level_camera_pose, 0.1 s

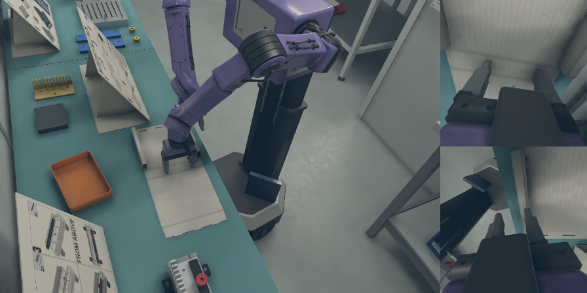R -3 918 883, 18 98 7, -91 19 -36, 39. L -49 956 738, 0 100 -1, 93 0 37, 79. Base. Camera 1820, 7 75 66, 100 -10 0
R499730471518598507409519464039 L488739435500600499593500537079 B500500500

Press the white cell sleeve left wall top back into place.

R501732471521598508409522464039 L488741435500600500593500537079
